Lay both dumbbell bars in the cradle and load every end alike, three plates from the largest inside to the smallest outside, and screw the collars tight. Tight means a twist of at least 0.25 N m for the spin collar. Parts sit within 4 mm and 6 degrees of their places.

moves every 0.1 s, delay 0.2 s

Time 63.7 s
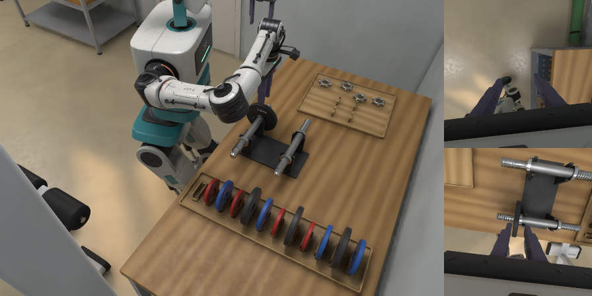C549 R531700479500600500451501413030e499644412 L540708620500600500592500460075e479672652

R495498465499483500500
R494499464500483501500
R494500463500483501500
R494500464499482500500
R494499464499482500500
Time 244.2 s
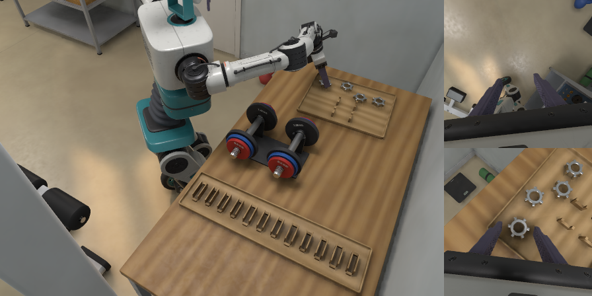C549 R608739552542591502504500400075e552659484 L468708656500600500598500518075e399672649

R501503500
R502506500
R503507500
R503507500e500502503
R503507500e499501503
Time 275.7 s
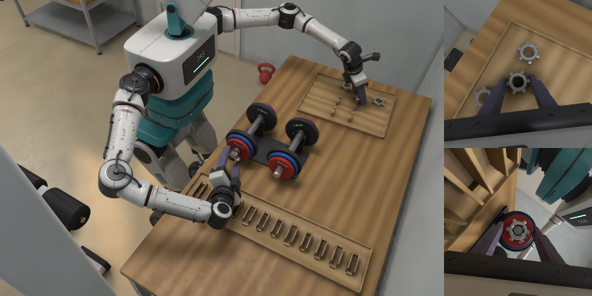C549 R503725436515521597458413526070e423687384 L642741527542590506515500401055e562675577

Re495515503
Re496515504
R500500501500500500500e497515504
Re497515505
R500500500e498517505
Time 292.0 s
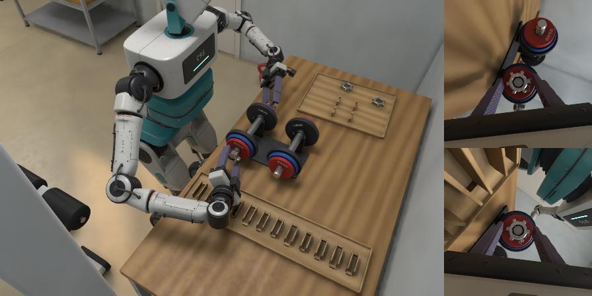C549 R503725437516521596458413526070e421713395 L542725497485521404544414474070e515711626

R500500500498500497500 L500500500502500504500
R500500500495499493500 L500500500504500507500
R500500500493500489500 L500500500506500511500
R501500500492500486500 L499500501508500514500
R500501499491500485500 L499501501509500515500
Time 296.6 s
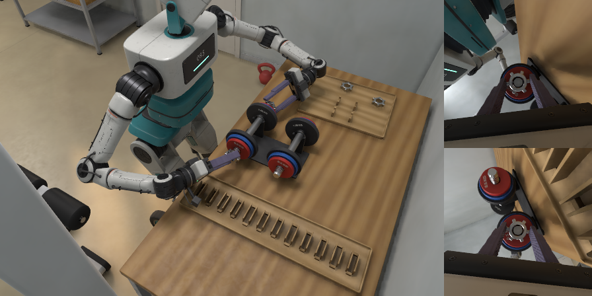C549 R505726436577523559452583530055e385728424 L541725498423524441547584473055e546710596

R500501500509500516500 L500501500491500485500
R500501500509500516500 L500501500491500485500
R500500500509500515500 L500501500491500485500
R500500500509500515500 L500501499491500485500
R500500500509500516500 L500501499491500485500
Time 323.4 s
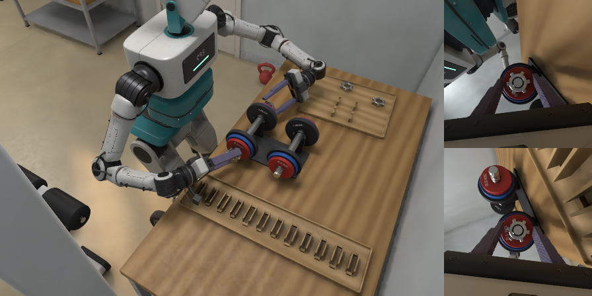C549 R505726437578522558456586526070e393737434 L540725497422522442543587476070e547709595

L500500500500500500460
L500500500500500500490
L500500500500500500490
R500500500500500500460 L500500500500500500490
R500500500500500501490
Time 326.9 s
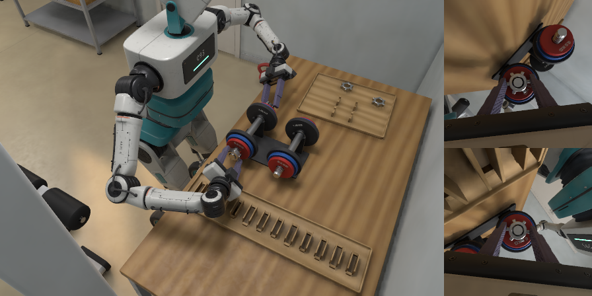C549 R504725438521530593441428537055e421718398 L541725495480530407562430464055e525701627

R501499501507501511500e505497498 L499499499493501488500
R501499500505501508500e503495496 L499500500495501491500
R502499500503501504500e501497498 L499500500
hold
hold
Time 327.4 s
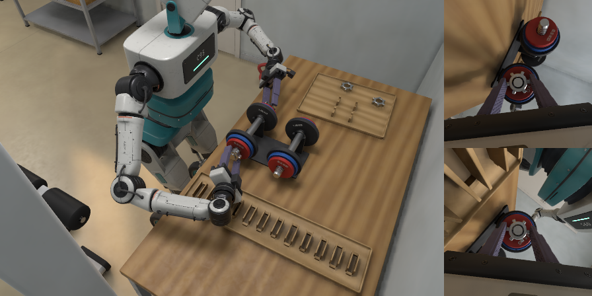C549 R504725438515521597458413526055e423717397 L541725495485521403544414475055e519707627

L499500500
R500500500500500500500
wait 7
R500500500500500500515 L499500500500501500515
hold
hold
hold
hold
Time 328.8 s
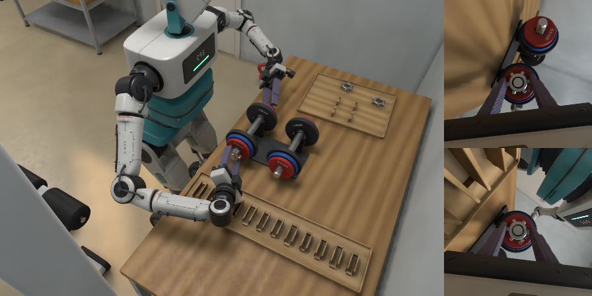C549 R504725438515521597459413526055e423717397 L541725495485521403544414474068e519707627

hold
hold
R500500500499500498500 L500500500502500502500
R501500500497501494500 L500500500504500505500
R501500500494501490500 L500500499505500509500
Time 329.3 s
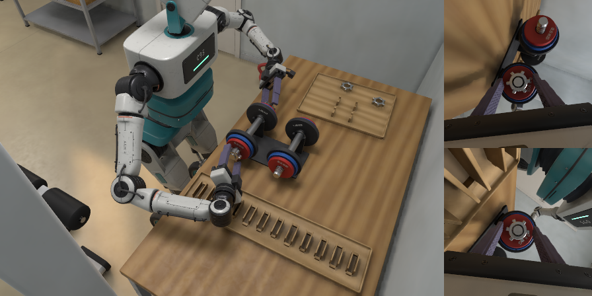C549 R504725438515522596458413526070e423717397 L541725495484522404545415473070e519707627

R501500500492500487500 L500501500507500513500
R501501500491500485500 L500501500509500515500
R500501500491500485500 L500501501510500515500
R500500499491500485500 L500500501510500515500
R500499499491500484500 L499500500509500515500
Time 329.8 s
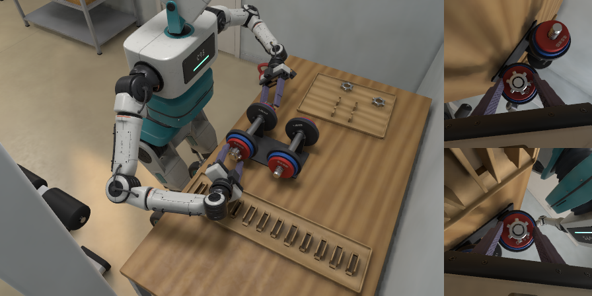C549 R505725438522531592438431538070e418716397 L541725495478531408564433462070e527700626

R500500500491500484500 L499501500509500515500
R500500500491500485500 L499501500509500516500
R501500500491500485500 L500500500509500516500
R501500500491499485500 L500500500509500515500
R501501500491500485500 L499500500509500515500
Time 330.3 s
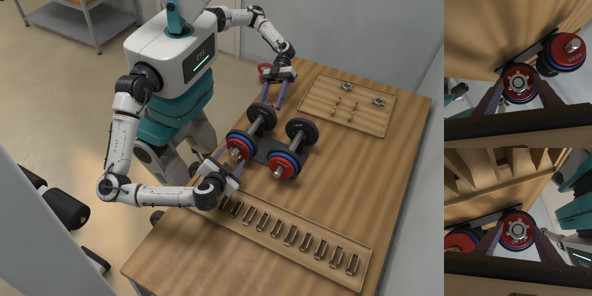C549 R505725438533539586422460548070e411715398 L540726495467539414580463452070e533701621

R500500499491500485500 L499500501509500515500
R500500499491500485500 L499499501509500515500
R501500500491500485500 L499499500510500515500
R501500500491500485500 L499500500510500515500
R500500500491500485500 L499500501509500515500
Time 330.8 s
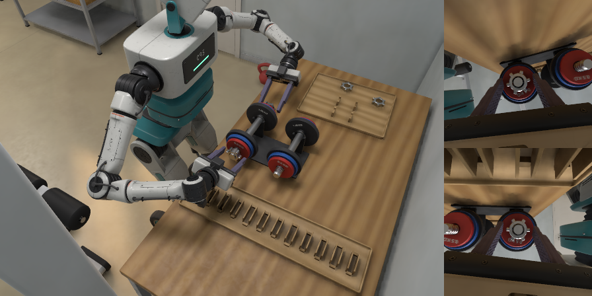C549 R505725438545543578415494552070e404715400 L540725495455543422586497449070e538703615

R500500500491500485500 L499500501509500515500
R500500500491499484500 L500500500509500515500
R501501499491499484500 L500500500509499515500
R501500499491500485500 L500500500509499515500
R500499500491500485500e491513518 L500500500509500515500
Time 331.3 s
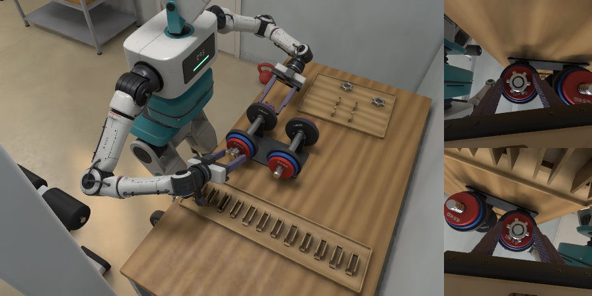C549 R505726438557541571418529550070e396719406 L540725496442541429582531451070e542705608

R500500500491500485500e492515519 L500500501509500515500
R501500500491500485500 L500499501509500515500
R501500500491500485500 L499499500509500515500
R500499499491500485500 L500500500509500515500
R500499499491500485500 L500500501509500515500
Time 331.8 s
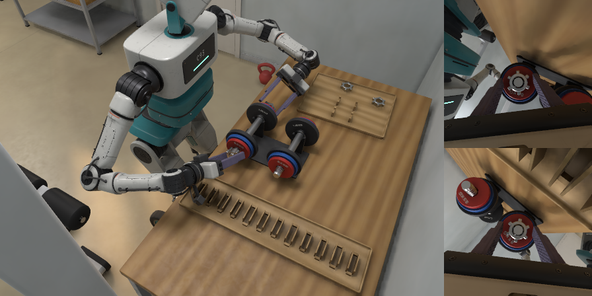C549 R505726438569534564431560542070e392726417 L540725496431534436568561460070e545707602

R501499500491500485500 L499499501510500515500
R501499500491500485500 L499500500510500515500
R500500500492499487500 L500500500508500513500
R500500500494499490500 L500499500506500510500
R500500500497500494500 L500500500503500506500
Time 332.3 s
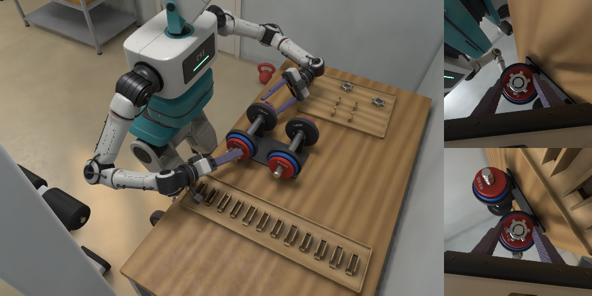C549 R506725437577524559452583529070e390733428 L540725496423524441547584473070e547709596

L500500500501500502500
hold
R500500500500500500460 L500500500500500500460
R500500500500500500460 L500500500500500500460
R500500500500500500460 L500500500500500500460
hold
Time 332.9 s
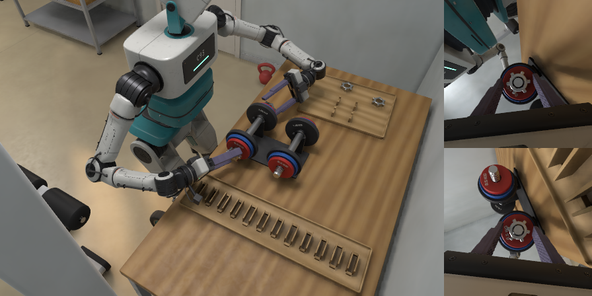C549 R506725437578522558456586527070e390734430 L540725496422522442542587476070e547709595

L500500500500500500460
R500499500500500500460 L500499500500500500460
R500499500500500500490 L500499500500500500490
R500499500501500502490 L500500500498500498490
R500499500503500505490 L500500500496500495490
R500500500506500509500 L500500500494500490500
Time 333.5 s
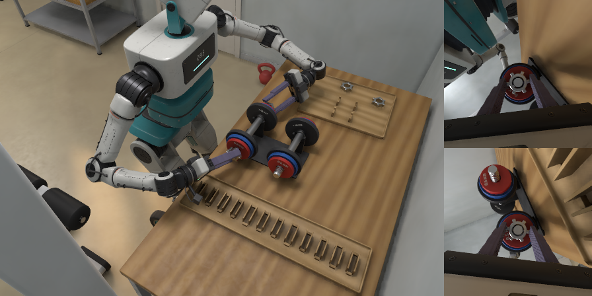C549 R506725437578522559456586527055e390734429 L540725496422522442543587475055e547709596

R500500500508500513500 L500500499492500487500
R500500500509500515500 L500500499491500486500
R500500500509500515500 L500500499491500485500
R500500501509500515500 L501500499491500485500
R500500501509500515500 L501500499491500485500e496494512
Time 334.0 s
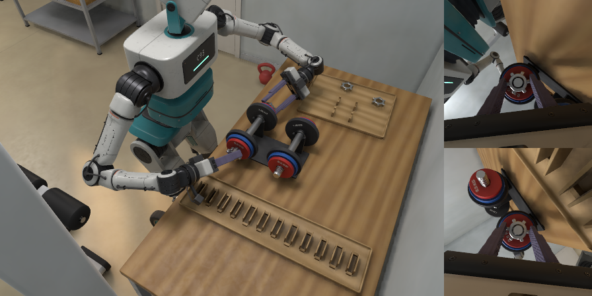C549 R505726438572531562438569537055e391728419 L540725496428531438560571465055e546708600

R500500501509500515500 L501500499490500485500e496493512
R500500501509500515500 L500500499490500485500e495495511
R500500501510500515500 L500500499490500485500e494497511
R500500501510500515500 L500500499491500485500e494498511
R500500501509501515500 L500500499491500485500
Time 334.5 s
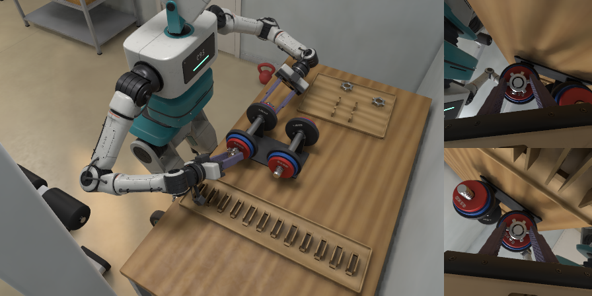C549 R505726438562539569422541547055e395721409 L540725496438539432578543454055e543705607

R500500501509501515500 L500500499491500485500
R500500501509500515500 L500500499491500485500
R500499501509500515500 L501500499491501485500
R500499501509501515500 L500499499490501485500
R500499501509501515500 L500499499490501485500
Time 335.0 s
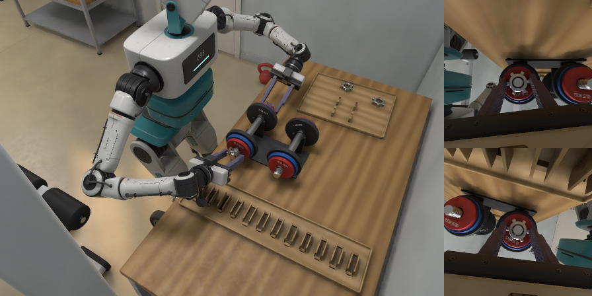C549 R505726438549542576415507552055e402716401 L540725496450543424586510449055e539703613

R500499501509500515500 L500499499491501485500
R500499501509501515500 L500499499491501485500
R500499501509501515500 L500499499490501485500
R500499501510501515500 L500499499490501485500
R500499501510501515500 L500499499491501485500
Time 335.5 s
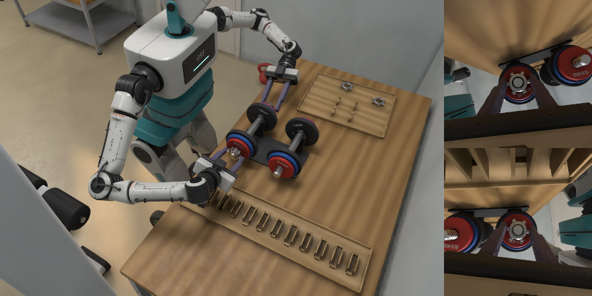C549 R505725438537541583418473550055e409714398 L540725495463541417583475451055e534701620

R501499501509501515500 L500499499491501485500
R501499501509501515500 L499499499491501484500
R501499501509501515500 L499499499491501484500
R501499501509501515500 L499500499491501485500
R501498501509501515500 L499500499491501485500
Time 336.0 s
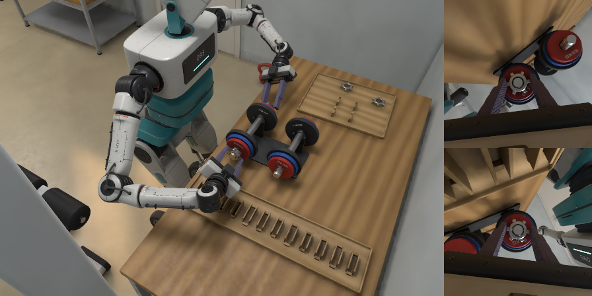C549 R504725439525535590431441542055e417715396 L541725495475535410571443458055e529699625

R501498501509501515500 L499500499491501485500
R501498501509501515500 L499500499491501485500
R501498501508501513500 L499499499492501487500
R501498501506501510500 L499499499494501490500
R501499501504501506500 L499500499496501494500e495506499
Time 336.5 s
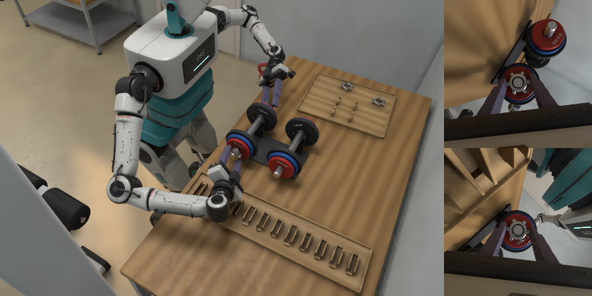C549 R504725439517524596452417529055e422716396 L541725495483524404550419470055e521705627

Le500501499
hold
hold
R502499501500501500515 L499500499500501500515
hold
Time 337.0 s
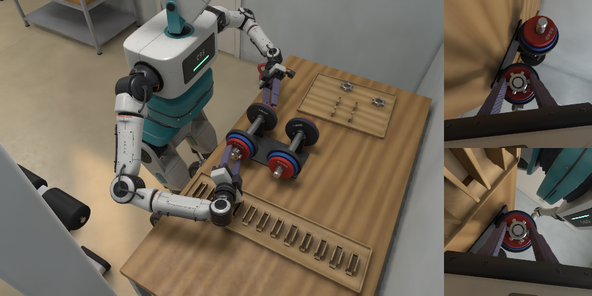C549 R504725439515521597459412525055e423716397 L541725495485521403544414475055e520706627

hold
hold
R500500500
hold
hold
R500501500498500497500 L499500500502500503500
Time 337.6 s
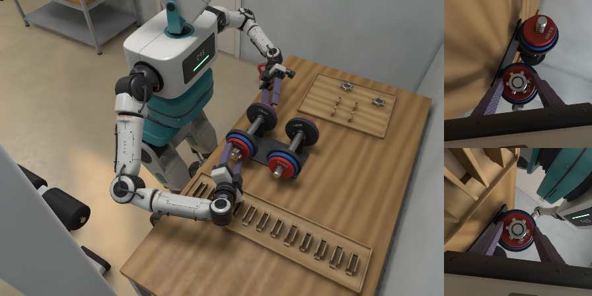C549 R505724439515521597459412525070e423716397 L541725494484521403543414474070e520706627

R500501500496500494500 L499500500504500506500
R500501500495500491500 L500501501506500509500
R500501500493500487500 L500501501508500513500
R500500500491500485500 L500501501509500515500
R500500500490500485500 L500501501509500515500
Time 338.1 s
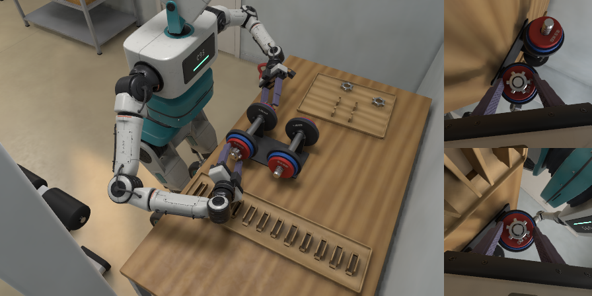C549 R505725439519526595447422532070e421715396 L540725495481527406555423467070e525701627

R501501499491500485500 L500500501509500515500
R501501499491500484500 L499500500509500516500
R500500500491500484500e488501503 L499500500509500516500
R500500500491500485500 L499500500509500515500
R500501500491500485500 L499500500510500515500
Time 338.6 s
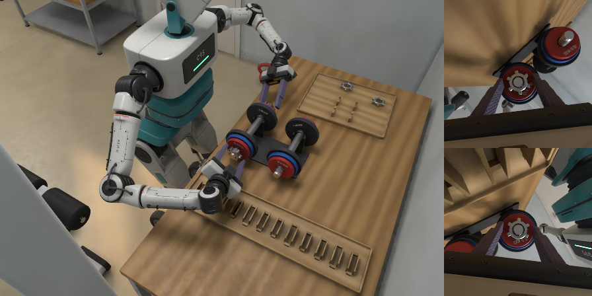C549 R505725439529536589427448545070e414714397 L540725495471536411574450456070e531699623

R500501499491500485500 L500501501510500515500
R500500499491500485500 L500500501509500515500
R501500500491500485500 L499500500509500515500
R501500500491499485500 L499500500509500515500
R500499499491499485500 L499500500509500515500
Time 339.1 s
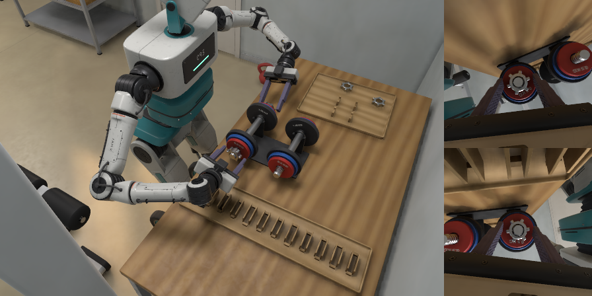C549 R505725439540542581417480551070e406714399 L540725495460542419584483449070e536701617

R500499499491500484500 L500500500509500515500
R500500500491500484500 L500500500509499515500
R501500500491500485500 L499500500509499515500
R501500499491500485500 L499500501509500515500
R500500500491500485500 L499500501509500516500
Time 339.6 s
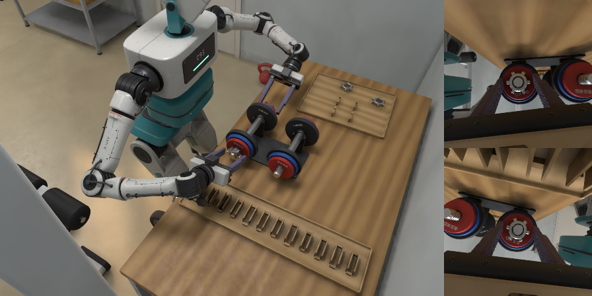C549 R505725438553542574416515551070e399716403 L540725495448542426585517450070e541703611

R500500500491500485500 L500500500509500515500
R501500499491500485500 L499500500509500515500
R501500499491500485500 L500500500510500515500
R501500500491500485500 L500500500510500515500
R501500500491500485500 L500499500509500515500
